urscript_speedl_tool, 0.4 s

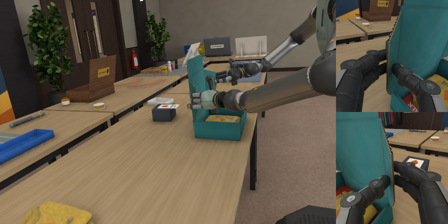R 235 276 1394, -96 14 -26, -26 0 97, 0, tips 0 -11 145, 23 7 147, 0 7 147, -23 32 147. L 96 276 1051, -49 14 86, 87 0 49, 0, tips 0 8 146, 23 -10 147, 0 -10 147, -23 -33 147. Base. Camera 480, -3 30 96, 100 9 0

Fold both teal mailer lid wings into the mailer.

speedl(in_tool([0.000, 0.000, 0.000, 0.00, 0.00, 0.00]), a=5) # right
rq_move(254) # right
set_thumb([0.000, 0.061, -0.038]) # right
set_index([0.000, -0.037, -0.021]) # right
set_middle([0.000, -0.038, -0.021]) # right
set_ring([0.000, -0.038, -0.010]) # right
speedl(in_tool([0.000, 0.000, 0.000, 0.00, 0.00, 0.00]), a=5) # left
rq_move(255) # left
set_thumb([0.000, -0.057, -0.039]) # left
set_index([0.000, 0.037, -0.017]) # left
set_middle([0.000, 0.039, -0.018]) # left
set_ring([0.000, 0.038, -0.009]) # left
set_base([0.000, 0.000, 0.000])
